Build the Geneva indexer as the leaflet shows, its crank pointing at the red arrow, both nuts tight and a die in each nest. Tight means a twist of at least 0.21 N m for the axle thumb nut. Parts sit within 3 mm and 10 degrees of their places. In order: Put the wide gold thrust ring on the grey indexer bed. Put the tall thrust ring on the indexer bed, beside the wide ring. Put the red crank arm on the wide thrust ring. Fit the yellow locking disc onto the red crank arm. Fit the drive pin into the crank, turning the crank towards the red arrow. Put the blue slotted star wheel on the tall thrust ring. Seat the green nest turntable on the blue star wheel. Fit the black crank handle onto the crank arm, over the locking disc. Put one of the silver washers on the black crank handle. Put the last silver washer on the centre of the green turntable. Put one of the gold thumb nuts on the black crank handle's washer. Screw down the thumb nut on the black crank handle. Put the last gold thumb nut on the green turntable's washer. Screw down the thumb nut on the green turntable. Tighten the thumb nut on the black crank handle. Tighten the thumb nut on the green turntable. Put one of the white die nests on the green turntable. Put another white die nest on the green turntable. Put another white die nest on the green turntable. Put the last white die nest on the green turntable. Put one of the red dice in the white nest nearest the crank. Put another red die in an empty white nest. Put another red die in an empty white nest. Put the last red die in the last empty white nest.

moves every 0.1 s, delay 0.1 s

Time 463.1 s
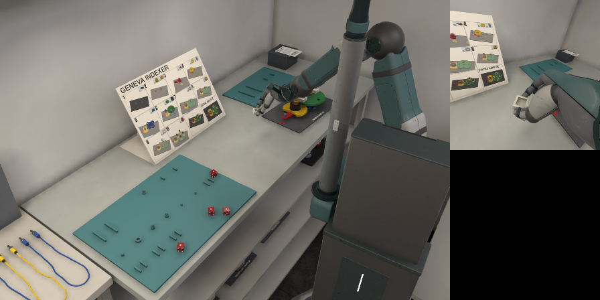C536 R531704597443582501501500600014t515527624i515567625m507545563e602603515

B439503451
R501500500 B435503448
B434503447
B434503448
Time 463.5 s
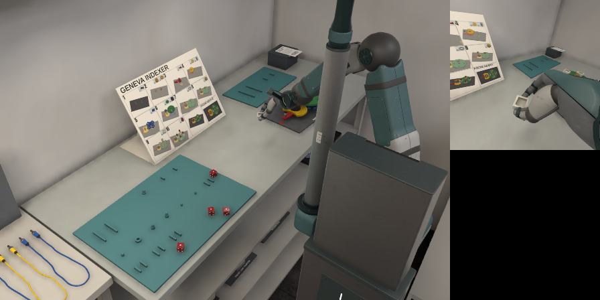C536 R533704588444582509515500599014t515527624i515567625m507545563e592603497

B438503450
B444503454
B452502461
R501500501 B461501470
